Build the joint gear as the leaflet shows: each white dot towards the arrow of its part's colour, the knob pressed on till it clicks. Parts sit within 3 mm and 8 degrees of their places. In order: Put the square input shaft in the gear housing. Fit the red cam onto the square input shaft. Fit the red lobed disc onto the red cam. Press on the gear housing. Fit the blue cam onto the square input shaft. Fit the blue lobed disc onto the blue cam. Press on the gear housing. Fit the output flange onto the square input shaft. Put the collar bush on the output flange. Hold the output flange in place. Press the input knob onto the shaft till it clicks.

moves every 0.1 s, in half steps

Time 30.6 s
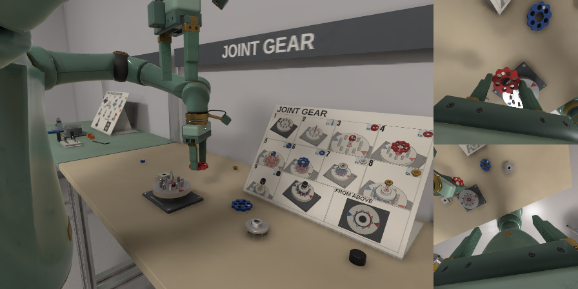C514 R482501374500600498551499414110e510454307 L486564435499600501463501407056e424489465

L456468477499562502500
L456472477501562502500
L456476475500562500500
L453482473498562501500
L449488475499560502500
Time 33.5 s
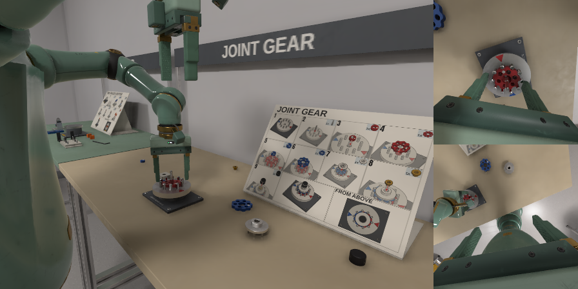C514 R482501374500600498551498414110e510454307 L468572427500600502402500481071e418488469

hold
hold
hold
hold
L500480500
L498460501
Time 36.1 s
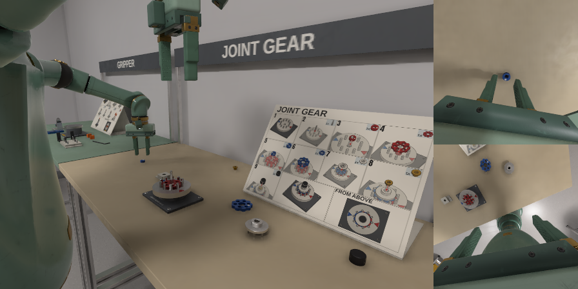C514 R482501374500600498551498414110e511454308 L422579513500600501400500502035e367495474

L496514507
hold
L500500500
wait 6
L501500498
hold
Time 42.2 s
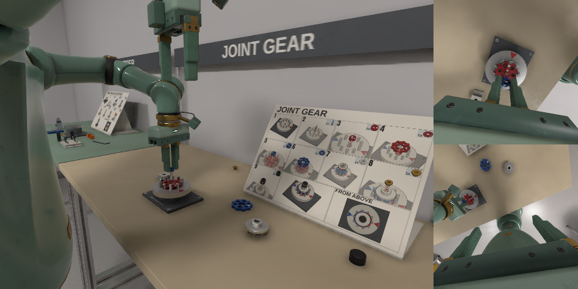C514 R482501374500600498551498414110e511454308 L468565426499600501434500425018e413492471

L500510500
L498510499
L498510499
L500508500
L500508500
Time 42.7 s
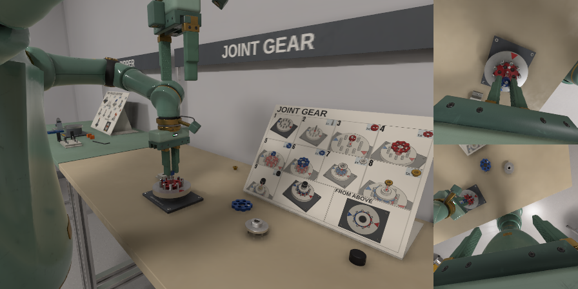C514 R482501374500600498551498414110e511454308 L468568426499600501434500425018e414494471

L500510500
L498510501
L498510501
L499510498
L499508498
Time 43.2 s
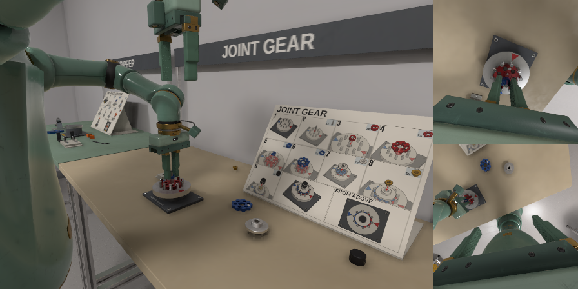C514 R482501374500600498551498414110e511454308 L468571426498600501434500425018e414495470

L500508500
L500510500
L499510498
L499508498
L500508500
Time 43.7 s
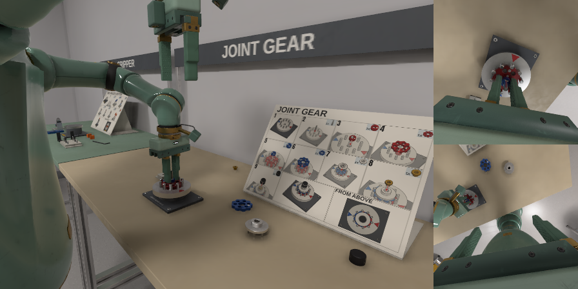C514 R482501374500600498551498414110e511454308 L468573426499600501434500425018e414497470

L498508501
hold
hold
hold
L499500498500500500515
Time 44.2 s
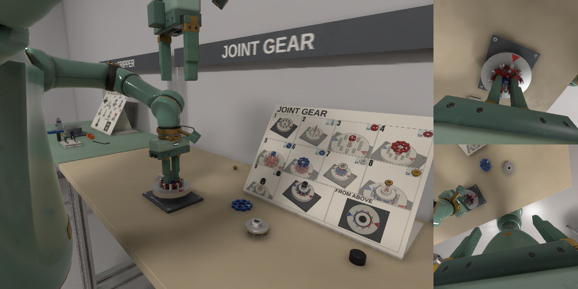C514 R482501374500600498551498414110e511454308 L468574426499600501434500425018e414497470

L499500498500500500506
hold
L500498500
L500492500
L500476500
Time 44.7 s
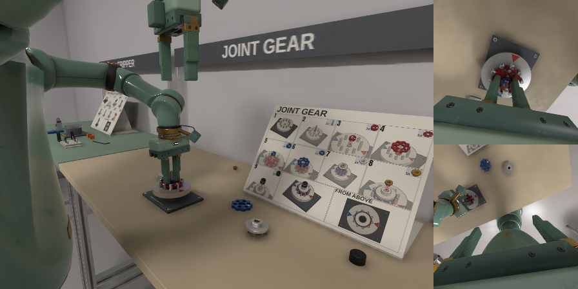C514 R482501374500600498551498414110e511454308 L468573426499600501434500425024e414497470

L499456498500502500500
L503434497500508500500
L519430495500514500540
L549446489500520500540
L580472480501526502534
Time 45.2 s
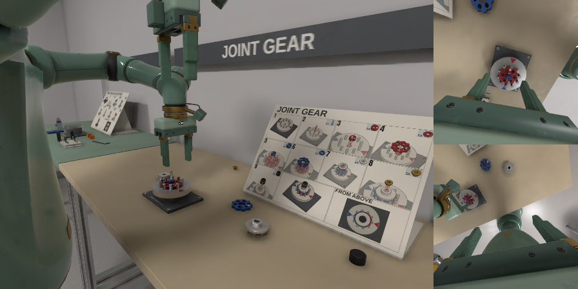C514 R482501374500600498551498414110e511454308 L475558425499600501425500434076e417489469

L603500474501532502500
L612520471500536500500
L614534469499538498500
L608542470501538498500
L604554471501536498500
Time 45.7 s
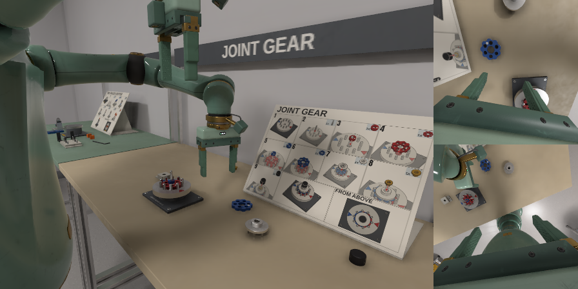C514 R482501374500600498551498414110e511454308 L504566417498600502407499463076e441492452

L593562476499532498500
L569560481499522496500
L544550488501514496500
L523538494
L510526499501502498500
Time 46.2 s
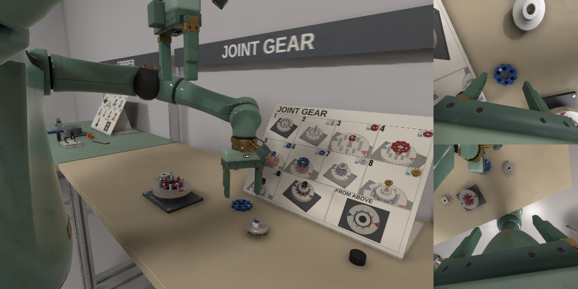C514 R482501374500600498551498414110e511454308 L518579413499600501403499477076e453502435

L502514501
L500504500
hold
hold
hold
L498508501
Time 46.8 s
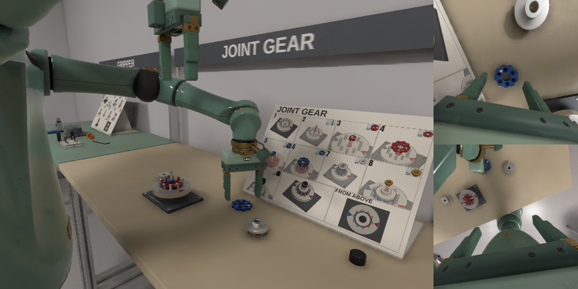C514 R482501374500600498551499414110e511454308 L519580414500600502403500477076e453503435

L498518501500502500500
L498522499
L498520499
L500516500
L500510500
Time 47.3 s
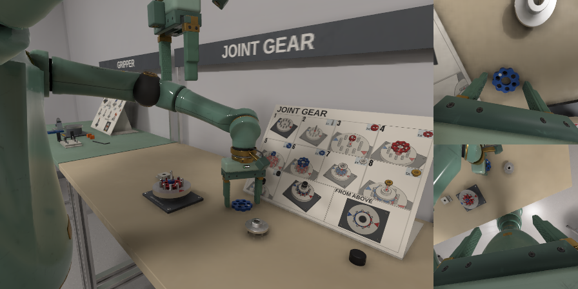C514 R482501374500600498551498414110e511454308 L518585413500600502402500478076e454506434

hold
L498500501
L498500501500500500460
L498498501500500500460
L500498500500500500460
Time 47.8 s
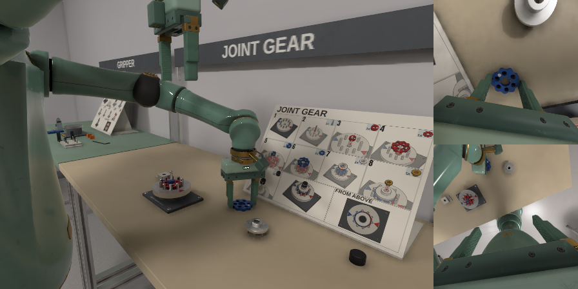C514 R482501374500600498551499414110e511454308 L518586414500600502402500478056e453507434

L500498500500500500490
L499500498500500500490
L499500498500500500490
hold
L498498501
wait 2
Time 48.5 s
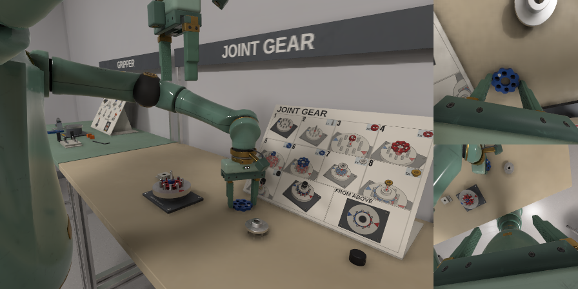C514 R482501374500600498551498414110e511454308 L518586414499600502402500478056e454507434

hold
L496480499500494500500
L492460500500486500500
L478444504500468500500
L463436508500448500500
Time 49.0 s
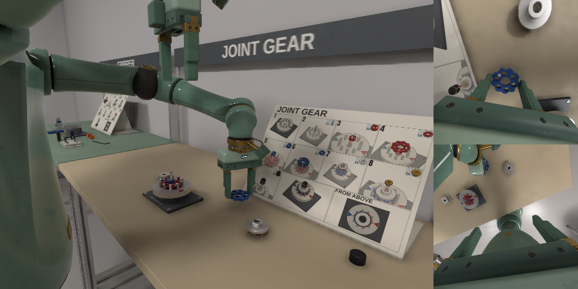C514 R483501374500600498551499414110e511454308 L515577414500600502408501461056e452502438

L456438512500438500500
L454448513499434502500
L455456510499432502500
L455462510501432502500
L455466510500432500500
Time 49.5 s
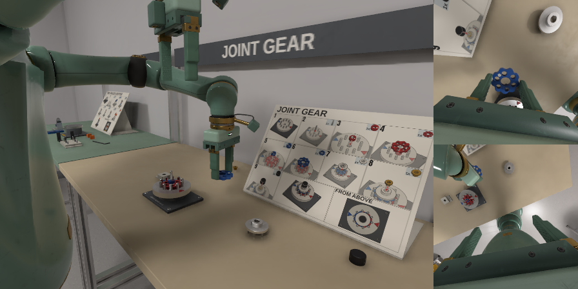C514 R482501374500600498551499414110e511454308 L503564417499600501448501415056e443494451

L456470512498434501500
L456474512499432502500
L457474510501432502500
L457476510501434502500
L456478512500434500500
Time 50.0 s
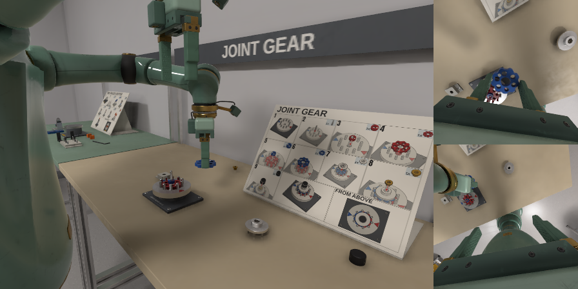C514 R482501374500600498551499414110e511454308 L492557419499600500508500400056e434491459

L454482513500434500500
L451484511499434502500
L451486511499432502500
L449492512501434502500
L445498513500434500500
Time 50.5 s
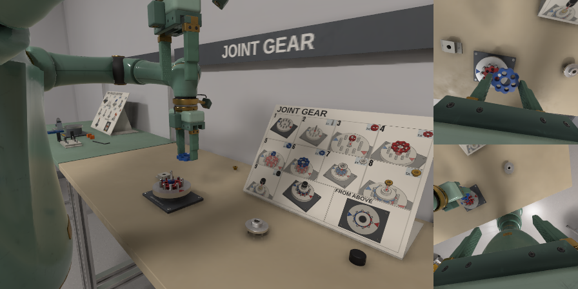C514 R482501374500600498551499414110e511454308 L480554423499600499565500424056e423492466

L445506513500432500500
L447524512501432502500
L455542510501436502500
L472554506500442500500
L488558503500452500500
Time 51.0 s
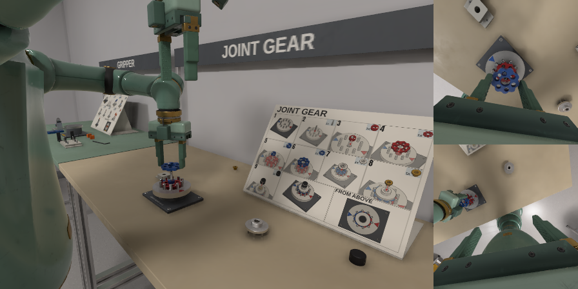C514 R482501374500600498551499414110e511454308 L470564426500600498596500473056e412500471

L496548501500470500500
L498532501500486500500
L498516499
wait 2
L500498500
hold
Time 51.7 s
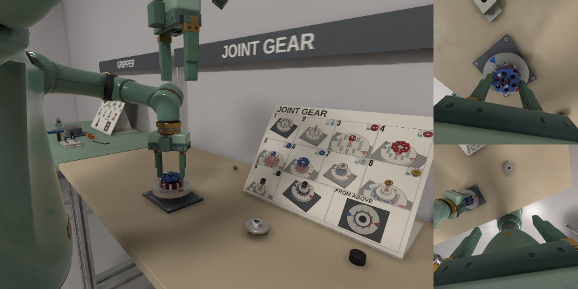C514 R482501374500600498551498414110e511454308 L470570426500600498599500483056e411506471

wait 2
L500500500
L500502500
L499506498
L499508498
L500506500
